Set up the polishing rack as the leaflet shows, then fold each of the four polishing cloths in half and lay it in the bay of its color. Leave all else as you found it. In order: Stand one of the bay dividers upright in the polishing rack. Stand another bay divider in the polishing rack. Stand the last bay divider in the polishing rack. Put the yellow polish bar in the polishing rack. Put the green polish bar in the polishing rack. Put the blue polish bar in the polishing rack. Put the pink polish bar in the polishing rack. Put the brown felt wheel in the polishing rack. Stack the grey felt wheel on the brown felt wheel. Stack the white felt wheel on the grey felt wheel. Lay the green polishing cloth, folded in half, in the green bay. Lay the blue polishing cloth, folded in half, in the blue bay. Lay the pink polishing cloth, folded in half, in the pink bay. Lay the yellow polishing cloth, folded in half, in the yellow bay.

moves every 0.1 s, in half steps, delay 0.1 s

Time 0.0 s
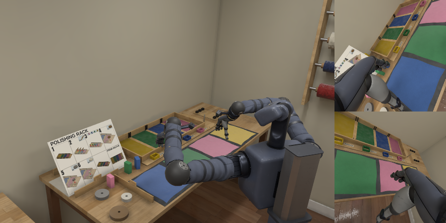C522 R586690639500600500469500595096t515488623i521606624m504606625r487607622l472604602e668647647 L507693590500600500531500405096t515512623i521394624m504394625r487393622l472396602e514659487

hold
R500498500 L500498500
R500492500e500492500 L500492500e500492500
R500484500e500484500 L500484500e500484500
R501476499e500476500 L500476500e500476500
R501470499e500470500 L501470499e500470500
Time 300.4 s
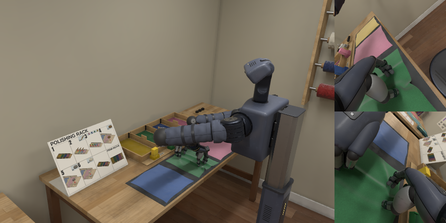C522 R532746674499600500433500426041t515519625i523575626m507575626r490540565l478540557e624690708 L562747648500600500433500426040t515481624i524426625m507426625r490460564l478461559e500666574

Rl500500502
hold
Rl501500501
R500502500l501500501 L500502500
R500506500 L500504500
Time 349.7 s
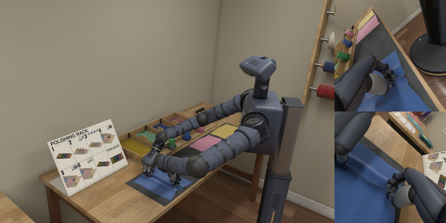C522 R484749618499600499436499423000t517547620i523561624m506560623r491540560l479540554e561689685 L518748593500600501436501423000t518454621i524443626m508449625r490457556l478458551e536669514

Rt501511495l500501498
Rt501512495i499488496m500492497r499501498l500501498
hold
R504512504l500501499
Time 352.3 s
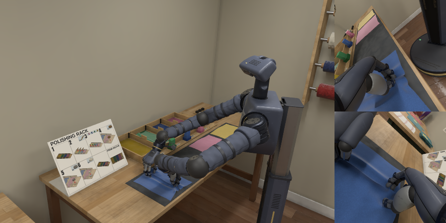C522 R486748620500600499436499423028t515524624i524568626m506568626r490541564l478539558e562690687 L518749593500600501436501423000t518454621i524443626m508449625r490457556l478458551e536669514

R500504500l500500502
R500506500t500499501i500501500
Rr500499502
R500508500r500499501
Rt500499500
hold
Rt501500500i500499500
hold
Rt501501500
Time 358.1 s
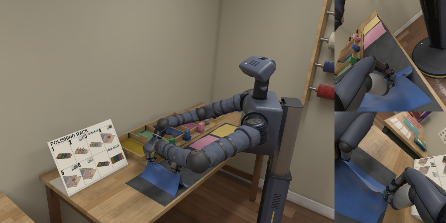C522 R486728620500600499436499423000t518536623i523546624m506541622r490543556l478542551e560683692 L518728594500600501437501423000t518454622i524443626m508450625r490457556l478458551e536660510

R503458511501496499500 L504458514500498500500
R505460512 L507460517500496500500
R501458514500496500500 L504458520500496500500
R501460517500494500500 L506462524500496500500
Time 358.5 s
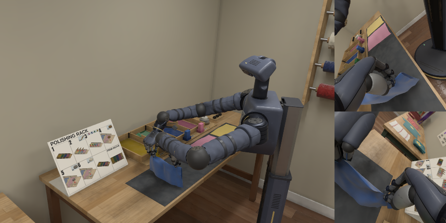C522 R486718623500600500438500422000t518536623i523546624m506541622r490543556l478542551e559678695 L518718597500600501439500421000t518454622i524443626m508450625r490457556l478458551e535656511

R500462518500494500500 L506464527500494500500
R500466521500496500500 L506468529500494500500
R501470523500494500500 L505470534500494500500
R501472525500492500500 L508472536500494500500
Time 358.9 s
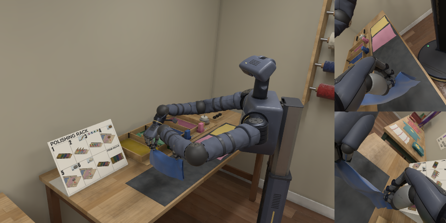C522 R486710627500600500441500419000t518536623i523546624m506541622r490543556l478542551e558674698 L520711603500600500442500419000t518454622i524443626m508450625r490457556l478458551e534653513

R500472530500494500500 L511474539500494500500e487482521
R502476531500494500500 L507474541500492500500t500483492
R503478530500492500500 L505476542501492499500
R503478530500492500500 L507478544500492500500
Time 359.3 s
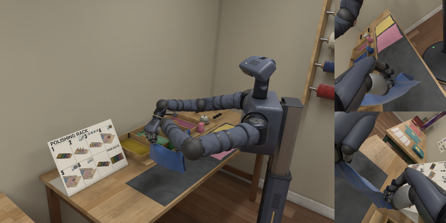C522 R487704635499600500446499416000t518536623i523546624m506541622r490543556l478542551e560671703 L521704613500600501447501415000t518454621i524443626m508450625r490457556l478458551e530649519

R502480531501492499500 L508480542500492500500
R503482532501490499500 L510482543500492500500m497512494
R502486537500490500500 L507482544500492500500
R499488537499492499500 L507484546500492500500e486482536
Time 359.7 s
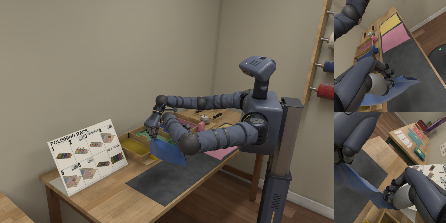C522 R487700642500600500452500412000t517536623i523546624m506541622r490543556l478542551e561669706 L523700622500600500452500412000t517454621i524443626m505451625r490457556l478458551e527647526

R501492535499492499500 L506486548501490501500
R501492535500490500500 L507488546501490501500
R502492537501490499500 L510490546500492500500
R505490534500492500500 L508492548500492500500
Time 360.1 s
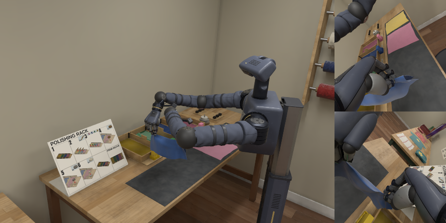C522 R487698650501600500459500409000t517536623i523546624m506541622r490543556l478542551e562668709 L525697633500600500458500409000t517454621i524443626m505451625r490457556l478458551e524644535

R505490534501492501500 L507492549501490501500
R505492537500490500500e508488515 L508492548500490500500e492484539
R505492537500490500500t501523491 L510492546500492500500e494484540
R504492538500490500500 L510496546501492501500e495488541
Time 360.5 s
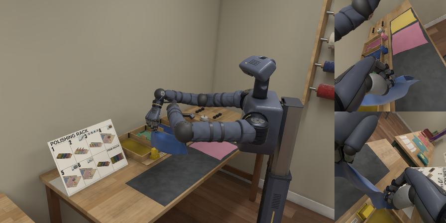C522 R488696658500600500465500406000t517536623i523546624m506541622r490543556l478542551e564666712 L526696644500600500465500406000t517454621i524443626m505451625r490457556l478458551e523641544

R502492537500492500500 L511498548501490501500
R502494537501492499500 L510496549500490500500
R502494537501490499500 L506494551500490500500
R502500537500490500500 L507498549500492500500
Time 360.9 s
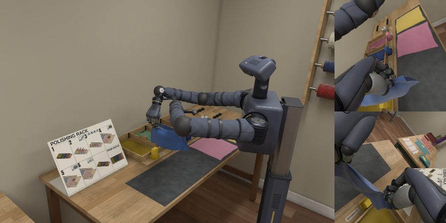C522 R489695665500600500471500404000t517536624i523546624m506541622r490543556l478542551e565665714 L528695654500600500471500404000t517454621i524443626m505451625r490457556l478458551e522640551

R503500535500490500500 L508500548501492501500
R505500534500490500500 L508502548501490501500e504488544
R503500535500492500500 L508502548500490500500e506486548
R503500535501492499500 L507500549500490500500e507490546
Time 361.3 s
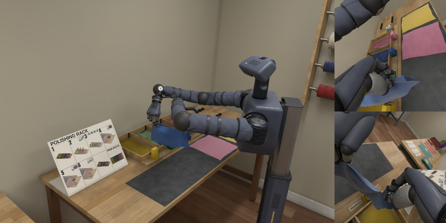C522 R489695674500600500478500402000t517536624i523546624m506541622r490543556l478542551e565664715 L530695666500600500478500402000t517454621i524443626m505451625r490457556l478458551e523638564

R503500535501490499500 L508502548501492501500
R503502530500492500500 L506502535501494501500
R501502520501494501500 L503500524500494500500
R502502510 L501500511
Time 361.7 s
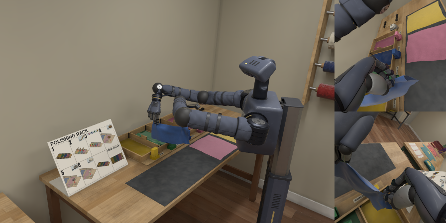C522 R490695681500600500484500401000t517536624i523546624m506541622r490543556l478542551e566663716 L531696674500600500484500401000t517454621i524443626m505452625r490457556l478458551e524637572

L500500503
hold
hold
hold
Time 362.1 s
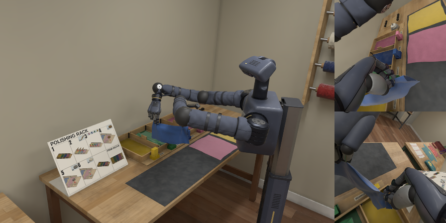C522 R490696681500600501485501401000t517536624i523546624m506541622r490543556l478542551e566663716 L531696675500600500484500401000t517454621i524443626m505452625r490457556l478458551e524637572

hold
hold
hold
hold
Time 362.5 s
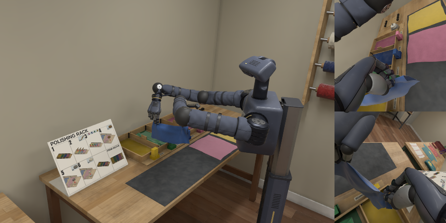C522 R490696681500600501485501401000t517536624i523546624m506541622r490543556l478542551e566663716 L531696675500600500484500401000t517454621i524443626m505452625r490457556l478458551e524637572

hold
hold
hold
hold
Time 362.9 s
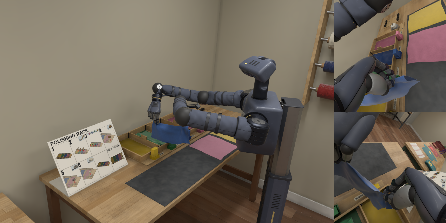C522 R490696681500600501485501401000t517536624i523546624m506541622r490543556l478542551e566663716 L531696675500600500484500401000t517454621i524443626m505452625r490457556l478458551e524637572

hold
B500500498
B500500491
B500500482
B500500472
L503500503 B501500464
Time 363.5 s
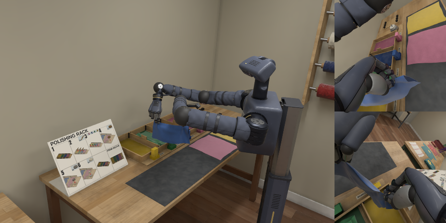C522 R492696685500600501482501402000t517536624i523546624m506541622r490543556l478542551e568663718 L532696677500600500482500402000t517454621i524443626m505452625r490457556l478458551e523637575

R503498503 L503500503 B501500456
B500500450
R501500501 L501498501 B500500443
B501500437
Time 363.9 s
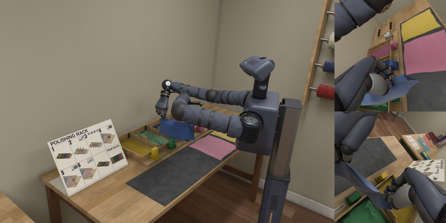C522 R503695703500600501469501405000t518536624i523547624m506541622r490543556l478542551e584663725 L542696690500600500469500405000t517454621i524443626m505451625r490457556l478458551e520637590

R503500503 B501500432
L501500501 B501500428
R501500501499502501500 B501500424
R501498499 B500500421
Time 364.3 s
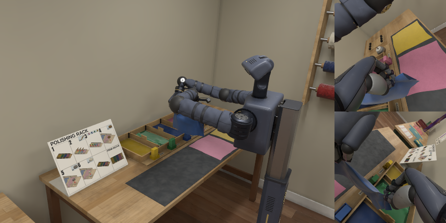C522 R530696731500600501448501415000t518536624i523547624m506541622r490543556l478542551e617664735 L565696709500600500447500415000t517454621i524443626m505451625r490457556l478458551e519637621

R501498499500500500500 B500500420
B501500420
B501500421
B501500422
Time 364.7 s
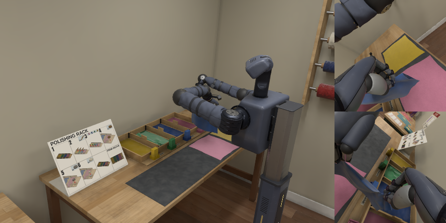C522 R559695751500600500430500428000t518536624i523547624m506541622r490543556l478542551e641664735 L589696722500600500430500428000t517454621i524444626m505451625r490457556l478458551e524637642

B501500425
B501500428
B500500433
B500500438
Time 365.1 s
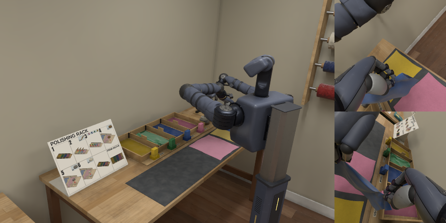C522 R594696764500600500416500446000t518536624i523547625m506541622r490543556l478542551e670664730 L616696729500600500416500446000t517454621i524444626m505451625r490457556l478458551e535637666

B501500445
B501500452
R496500499 L497500500 B500500459
B500500467
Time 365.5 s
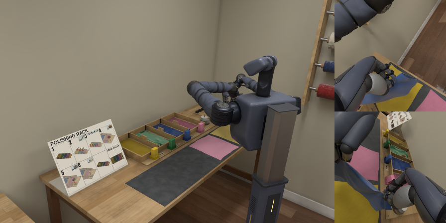C522 R625696769500600500407500463000t518536624i523547625m505540622r490543556l478542551e695664720 L640696730500600500407500463000t517454621i524444626m505451625r490457556l478458551e549637685

B500500475
B500500484
R494500500 L494500500
B505500504
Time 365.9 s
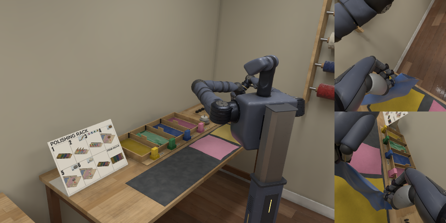C522 R635695769500600500405500470000t518537624i523547625m505540622r490543556l478542551e700664717 L648696729500600500405500470000t517454621i524444626m505451625r490457556l478458551e553637690

R497498500 L497500500 B513500517
B523501531
R495504506 B533501544
L492502506 B542502553
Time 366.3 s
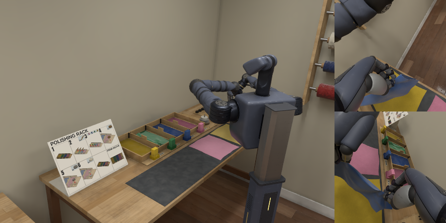C522 R622695775500600501407500463000t518537624i523547625m505540622r490543556l478542551e688664731 L638695737500600500407500463000t517454621i524444626m505451625r490457556l478458551e543637691

R493504505499498499500 B548503562
B552503568
L496500499 B555503571
B556504573
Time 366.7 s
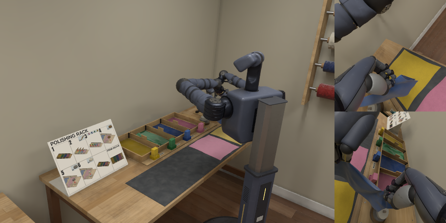C522 R587696789500600500415500448000t518537624i523547625m505540622r490543556l478542551e662663754 L609696754500600500414500448000t517454621i524443626m505451625r490457556l478458551e526637693

B555504572
R497500497 B552503565
B546503557
B538502550
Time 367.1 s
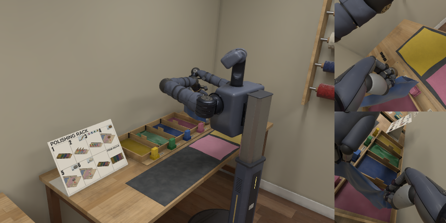C522 R534696799501600500430500429000t518537624i523547625m505540622r490543556l478542551e612663784 L564696769500600500429500429000t517454621i524443626m505452625r490457556l478458551e497637689

L507496495 B530501538
R508494497 B520501525
B510501513
R508496500 L508498500
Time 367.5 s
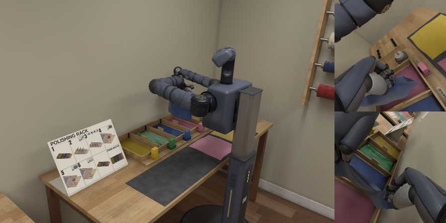C522 R511696798501600500438501422000t518537624i523547625m505540622r490543556l478542551e594663791 L543696772500600500437500422000t517454621i524443626m505452625r490457556l478458551e487637687

hold
L504498498
hold
R497502500500502500500
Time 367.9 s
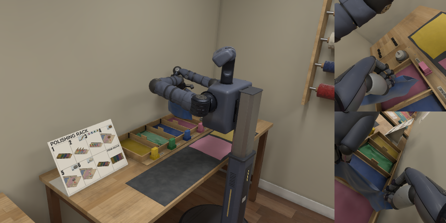C522 R513695798500600500438500422000t518537624i523547625m505540622r490543556l478542551e595663791 L545696772500600500437500422000t517454621i524443626m505452625r490457556l478458551e488637687

hold
hold
B500500500
hold
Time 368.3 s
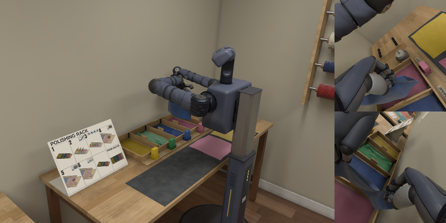C522 R512695798500600500437500422000t518537624i523547625m505540622r490543556l478542551e595664791 L544696772500600500437500422000t517454621i524443626m505452625r490457556l478458551e488637687

hold
hold
hold
hold
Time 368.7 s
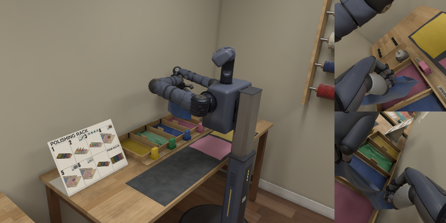C522 R512695798500600500437500422000t518537624i523547625m506540622r490543556l478542551e595664791 L544696772500600500437500422000t517454621i524443626m505452625r490457556l478458551e488637687

hold
hold
hold
hold
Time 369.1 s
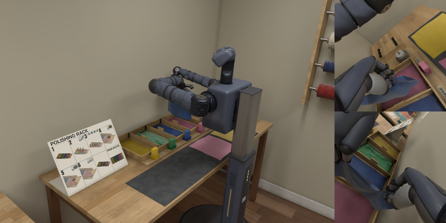C522 R512695798500600500437500422000t518537624i523547625m506540622r490543556l478542551e595664791 L544696772500600500437500422000t517454621i524443626m505452625r490457556l478458551e488637687

hold
hold
R501506501 L501506501
R504514504 L504514504
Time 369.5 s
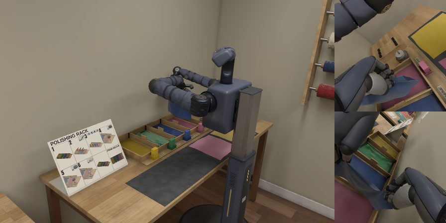C522 R512695798500600500437500422000t518537624i523547625m505540622r490543556l478542551e595664791 L544696772500600500437500422000t517454621i524443626m505452625r490457556l478458551e488638687

R509522508 L507520507
R509526511 L508524509
R509528511 L508526509
R509528508 L509528508
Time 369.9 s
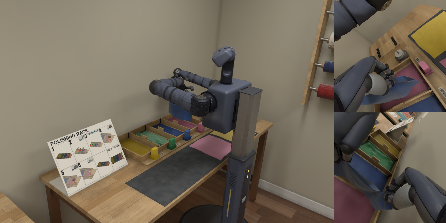C522 R514701800500600500437500422000t518537624i523547625m505540622r490543556l478542551e597666791 L546701774500600500437500422000t517454621i524443626m505452625r490457556l478458551e489641689

R507528507 L506530508
R507528507 L505530510
R507530507 L507528507
R506530505 L509530505
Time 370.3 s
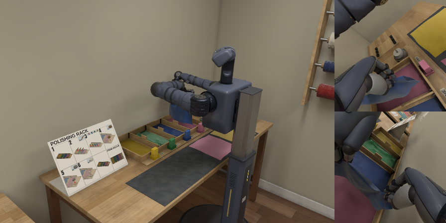C522 R516707802500600500437500422000t518537624i523547625m505540622r490543556l478542551e598669790 L547707776500600500437500422000t517454621i524443626m505452625r490457556l478458551e491645691

R504532504 L506532503
R501532501 L501532499
R498530496 L497530495e497532495
R494528492 L495530490
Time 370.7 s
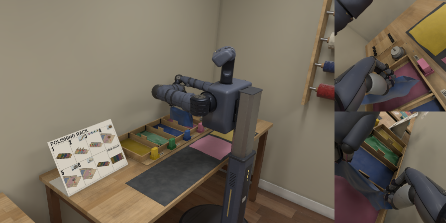C522 R516713803500600500437500422000t518537624i523547625m505540622r490543556l478542551e598671790 L548713776500600500437500422000t517454621i524443626m505452625r490457556l478458551e492648692

R489526488 L492528488
R488524484 L488526487
R488522484 L485524484
R486520482 L485522481500502500500
